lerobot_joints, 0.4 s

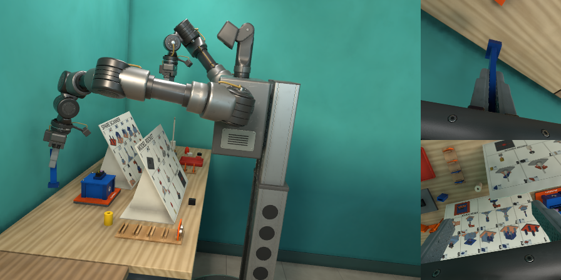R joints 136 27 -87 128 -81 46 -165, 353 -157 413, 0 0 -100, 0 100 0, 110. L joints 100 15 -113 65 -72 6 163, 679 212 158, 19 8 -98, -37 93 0, 7. Torso joints 721. Base. Camera 120 1257 546, 2 -97 -23, -99 -4 10
{"right_j1.pos": 135.6, "right_j2.pos": 27.3, "right_j3.pos": -87.3, "right_j4.pos": 127.8, "right_j5.pos": -81.2, "right_j6.pos": 46.2, "right_j7.pos": -164.6, "right_grip.pos": 100, "left_j1.pos": 100.3, "left_j2.pos": 15.0, "left_j3.pos": -112.6, "left_j4.pos": 65.4, "left_j5.pos": -72.2, "left_j6.pos": 5.8, "left_j7.pos": 163.3, "left_grip.pos": 7, "t1.pos": 720.7, "forward.pos": 0.0, "left.pos": 0.0, "turn_left.pos": 0.0}

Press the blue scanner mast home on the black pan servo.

{"right_j1.pos": 135.6, "right_j2.pos": 27.3, "right_j3.pos": -87.3, "right_j4.pos": 127.8, "right_j5.pos": -81.2, "right_j6.pos": 46.2, "right_j7.pos": -164.6, "right_grip.pos": 100, "left_j1.pos": 104.3, "left_j2.pos": 16.2, "left_j3.pos": -110.7, "left_j4.pos": 69.4, "left_j5.pos": -74.6, "left_j6.pos": 7.5, "left_j7.pos": 159.0, "left_grip.pos": 0, "t1.pos": 720.7, "forward.pos": 0.0, "left.pos": 0.0, "turn_left.pos": 0.0}
